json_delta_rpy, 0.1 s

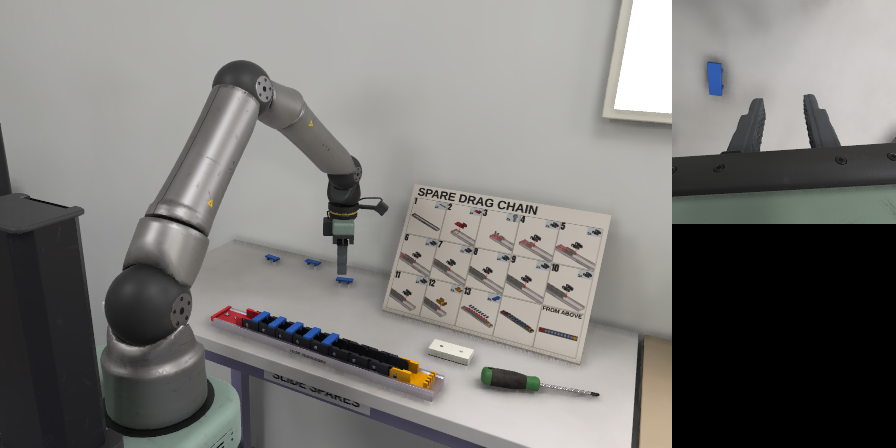R 610 -8 84, 0 0 -100, -87 -49 0, 36. Base. Camera -469 -567 603, 83 45 -32, 48 -88 2

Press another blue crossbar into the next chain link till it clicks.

{"arm": {"position": {"x": 15.6, "y": 7.0, "z": -1.9}, "rotation": {"roll": 0.0, "pitch": 0.1, "yaw": -3.6}}}
